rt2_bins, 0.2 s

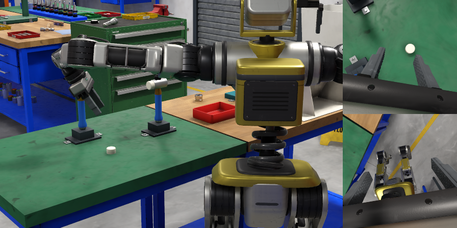R 316 -128 413, 0 0 -100, 0 -100 0, 110. L 268 538 153, 11 -50 -86, -99 -4 -10, 54. Base. Camera -1504 145 689, 95 8 -30, 8 -100 -1

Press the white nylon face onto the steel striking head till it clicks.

0 128 128 128 128 128 128 0 114 117 97 99 136 147 130 128 128 128
